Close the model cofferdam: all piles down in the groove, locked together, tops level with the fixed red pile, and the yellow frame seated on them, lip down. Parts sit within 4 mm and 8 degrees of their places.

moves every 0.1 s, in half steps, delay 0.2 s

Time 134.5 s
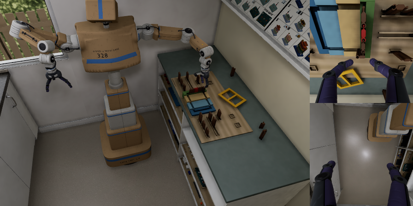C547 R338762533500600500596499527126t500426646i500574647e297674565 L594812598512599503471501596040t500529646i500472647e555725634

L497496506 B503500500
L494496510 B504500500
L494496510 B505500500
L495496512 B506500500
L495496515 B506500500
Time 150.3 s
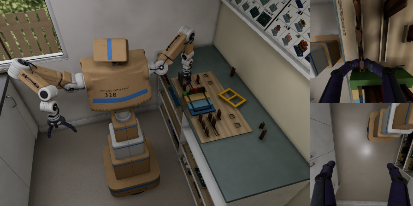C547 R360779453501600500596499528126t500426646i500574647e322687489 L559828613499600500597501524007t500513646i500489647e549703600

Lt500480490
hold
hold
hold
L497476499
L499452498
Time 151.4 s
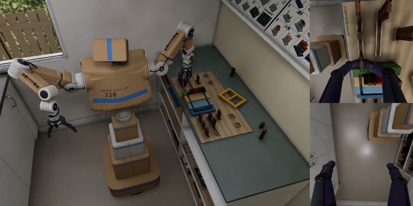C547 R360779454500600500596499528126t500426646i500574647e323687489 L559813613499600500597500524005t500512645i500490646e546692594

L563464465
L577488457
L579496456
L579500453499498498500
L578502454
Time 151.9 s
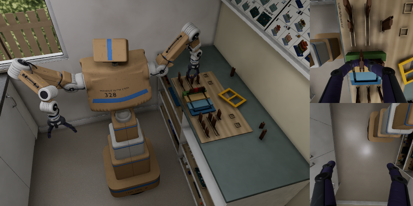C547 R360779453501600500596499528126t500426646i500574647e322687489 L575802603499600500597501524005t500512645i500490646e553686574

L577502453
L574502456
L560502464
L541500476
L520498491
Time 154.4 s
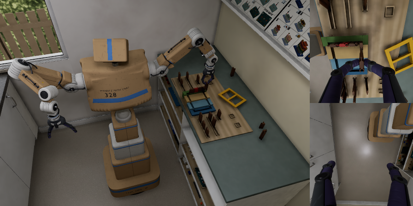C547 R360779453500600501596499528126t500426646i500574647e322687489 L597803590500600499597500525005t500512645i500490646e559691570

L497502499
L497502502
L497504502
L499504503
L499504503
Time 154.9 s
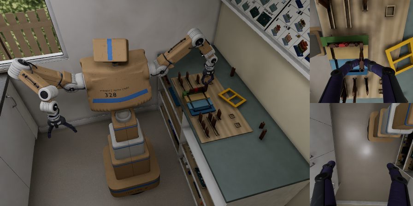C547 R360779453500600501596499528126t500426646i500574647e322687489 L597805590500600499597501525005t500512645i500490646e559692570

L498506501
L497508499
L498508501
L497510502
L497510502
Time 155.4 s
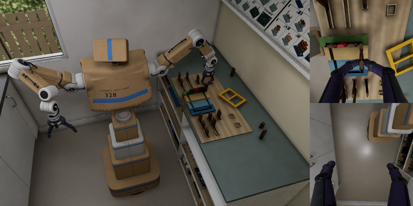C547 R360779453500600500596499528126t500426646i500574647e322687489 L598807590500600499597500525005t500512645i500490646e561693571

L497508502
L498508501
L498508501
L498510501
L497508502
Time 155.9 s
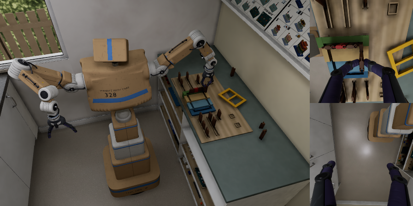C547 R360779453500600500596499528126t500426646i500574647e322687489 L597810590500600499597501525005t500512645i500490646e562695572

L497508502
L498508501
L498510501
L498508501
L498508501
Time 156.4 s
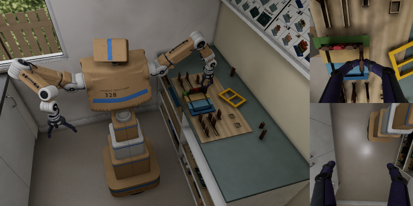C547 R360779453500600500596499528126t500426646i500574647e322687489 L597813590500600499597501525005t500512645i500490646e563698572

L497508502
L497510502
L498508501
L498508501
L497508502
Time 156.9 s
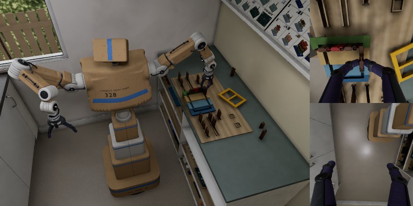C547 R360779453500600500596499528126t500426646i500574647e322687489 L597817590500600499597501525005t500512645i500490646e565700573

L497508502
L498508501
L498508501
L499506503
L498504504
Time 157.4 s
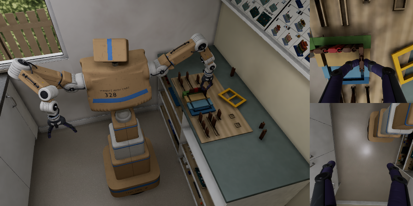C547 R360779453500600500596499528126t500426646i500574647e322687489 L597820590500600499597501525005t500512645i500490646e566702573

L497502502
L498500501
L498500501
hold
L497500502
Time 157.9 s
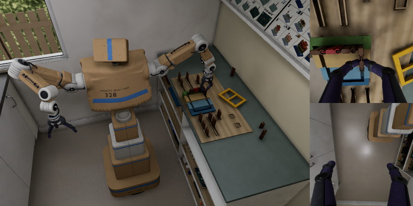C547 R360779453500600500596499528126t500426646i500574647e322687489 L598821590500600499597500525005t500512645i500490646e566704573

hold
L498500501
hold
L498496501
hold
hold
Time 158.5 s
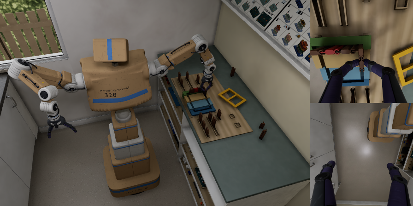C547 R360779453500600500596499528126t500426646i500574647e322687489 L598822590500600499597500525005t500512645i500490646e567704574

hold
L497498502
hold
Lt500482491i500526486
Lt500492497i500513495
Lt500501500i500499500
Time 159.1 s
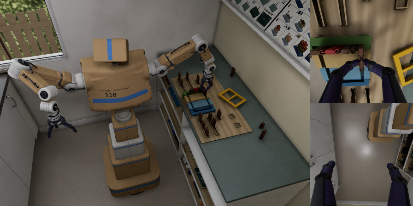C547 R360779453500600501596499528126t500426646i500574647e322687489 L598822590500600499597500525006t500512645i500490646e567704574

Lt500503500i500498500
Lt500504500i500496500
Lt500508500i500491500
Lt500508500i500490500
Lt500505500i500493500
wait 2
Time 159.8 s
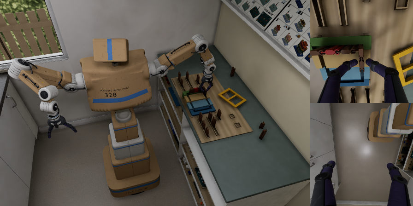C547 R360779453500600500596499528126t500426646i500574647e322687489 L597822590500600499597500525023t500521645i500481646e567704574

hold
L498492501
L498484501
L498476501
L497468502
L497464502
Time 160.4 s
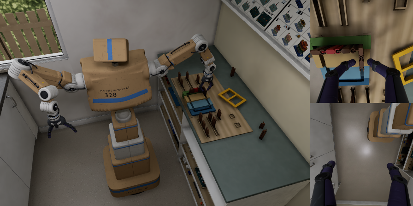C547 R360779453500600500596499528126t500426646i500574647e322687489 L598820590500600499597500525028t500522645i500478646e566702573

L497464502
L498472501
hold
hold
hold
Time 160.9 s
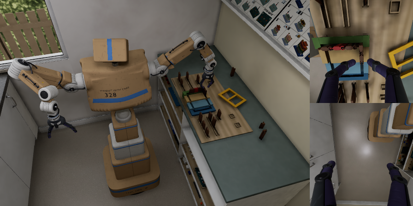C547 R360779453500600500596499528126t500426646i500574647e322687489 L598813590500600499597500525028t500522645i500478646e563697572

L494498506500492500500t500501500i500499500
L489498509500482500500
L485498514500474500500
L481496516500468500500
L480496517500464500500
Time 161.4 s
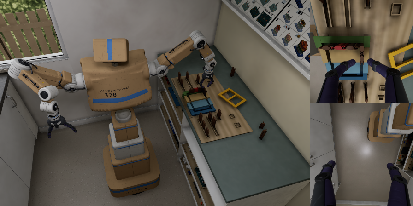C547 R360779453500600501596499528126t500426646i500574647e322687489 L597813591500600499595500530029t500523645i500478646e563697573

L481496516500464500500
L480498517500464500500
L480498517500464500500
L481498518500464500500
L481498516500464500500
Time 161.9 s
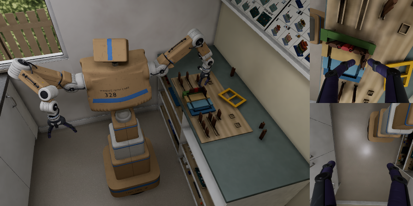C547 R360779453500600501596499528126t500426646i500574647e322687489 L592813595500600499581500558029t500523645i500477646e560696577

L481496516500464500500
L481496516500464500500
L481496516501464502500
L481498516501464502500
L480498517500464500500
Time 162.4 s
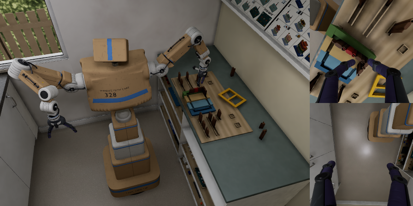C547 R360779453500600500596499528126t500426646i500574647e322687489 L587813599501600499557500582029t500523645i500477646e558695580

L480498517500464500500
L482498517500464500500
L481498516500464500500
L480496514500464500500
L481496516500464500500
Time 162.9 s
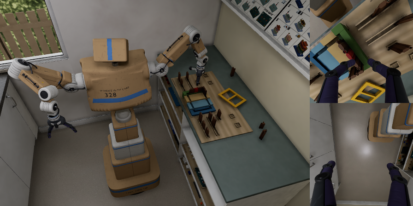C547 R360779453500600500596499528126t500426646i500574647e322687489 L582813604500600500527500596029t500523645i500477646e555694584

L481498516500464500500
L481498516500464500500
L481498516500464500500
L481498516500464500500
L481498516500464500500
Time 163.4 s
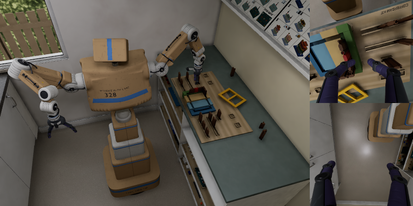C547 R360779453500600500596499528126t500426646i500574647e322687489 L577813607501600500494500600029t500523645i500477646e552693588

L481498516500464500500
L481496516500464500500
L482496517501464502500
L481498516500466500500
L481498516500466500500
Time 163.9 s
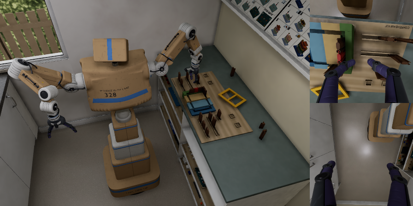C547 R360779453500600500596499528126t500426646i500574647e322687489 L572813611501600500462500592029t500523645i500477646e548693592

L481498516500464500500e491498508
L481498516500464500500
L481498516500464500500
L481496516500464500500
L481496516500464500500e494498506
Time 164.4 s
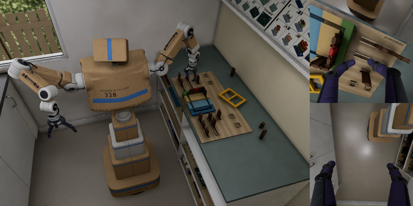C547 R360779453501600500596499528126t500426646i500574647e322687489 L567813616501600500431500573029t500523645i500477646e544693596

L481498516500464500500e502498499
L483498515500466500500
L483498515500464500500e497500502
L483498515500464500500e501500497
L481498516500464500500
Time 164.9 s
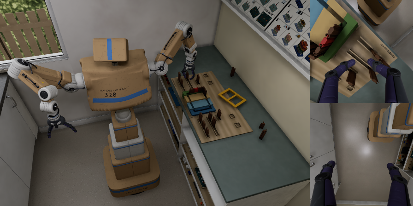C547 R360779453501600500596499528126t500426646i500574647e322687489 L563813619500600500413500549029t500523645i500477646e543693597

L481496516500464500500
L481496516500464500500
L482498513500464500500e496502505
L483500515500466500500e504504500
L483502515500464500500
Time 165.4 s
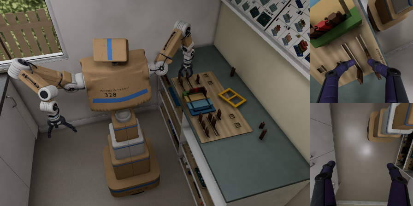C547 R360779453501600500596499528126t500426646i500574647e322687489 L558813623500600500402500517029t500523645i500477646e541693599

L483506515500464500500
L481514516500466500500
L483522515500468500500
L489516509500480500500
L497506502500492500500
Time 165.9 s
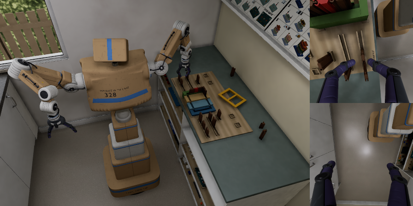C547 R360779453501600500596499528126t500426646i500574647e322687489 L554815626500600500401500485029t500523645i500477646e539694602

L500498500
hold
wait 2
L500498500
L502498499
hold
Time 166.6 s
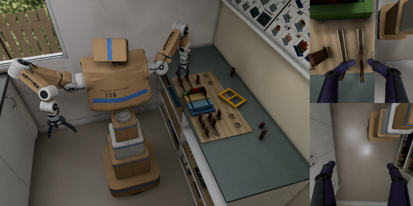C547 R360779454501600500596499528126t500426646i500574647e322687489 L552817627500600500403500476029t500523645i500477646e538696604

hold
hold
L497516499
L498532501
L500524500
hold
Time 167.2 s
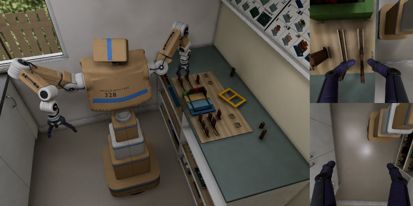C547 R360779453501600500596499528126t500426646i500574647e322687489 L552820627500600500403500476029t500523645i500477646e539699605

hold
hold
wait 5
L498504501
L497510502
L497514502e492514514
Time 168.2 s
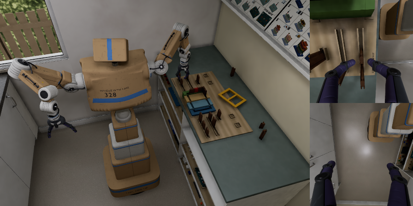C547 R360779454501600500596499528126t500426646i500574647e322687489 L553822627500600500403500476029t500523645i500477646e540700606

L497516499
L497518499e490518518
L497518499
L500512500
L500508500e493508509
